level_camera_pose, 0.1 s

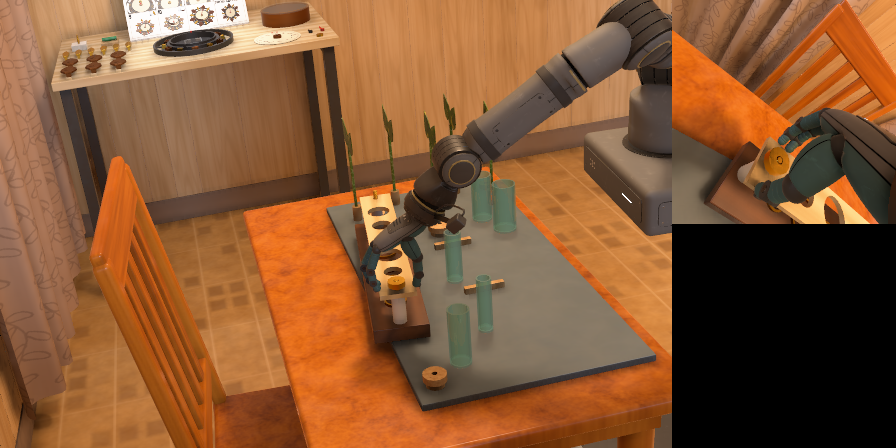R 13 735 1298, 1 100 1, -100 1 3, 49, tips 13 8 105, 18 70 105, 4 70 105. Base. Camera 845, -5 43 90, 99 11 0
R503684574501600501400501503049t500500500i500500500m500500500 B500500500

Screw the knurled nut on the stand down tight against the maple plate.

R503683574500600500404500473049i500501500
